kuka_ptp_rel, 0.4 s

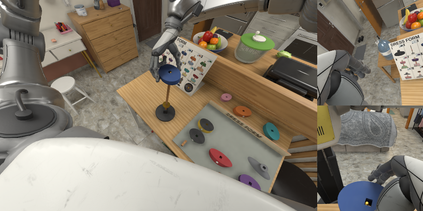R joints 111 23 -107 74 -20 83 111, 454 88 353, -29 -40 -87, -66 74 -12, 82, tips 11 3 134, 26 106 136, 6 95 136, -11 44 71. L joints 60 69 -8 121 77 -113 50, 570 363 524, 0 0 -100, -100 0 0, 104, tips 9 10 133, 25 -112 135, 7 -113 135, -11 -113 131. Torso joints 813. Base. Camera 121 24 656, 49 16 -86, 31 -95 0

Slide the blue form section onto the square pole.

R: GRIP(60.3)
R: SET_thumb({thumb_x 3.6, thumb_y 20.9, thumb_z -2.3})
R: SET_index({index_x -0.2, index_y -8.0, index_z 0.5})
R: SET_middle({middle_x 0.0, middle_y -6.9, middle_z -1.3})
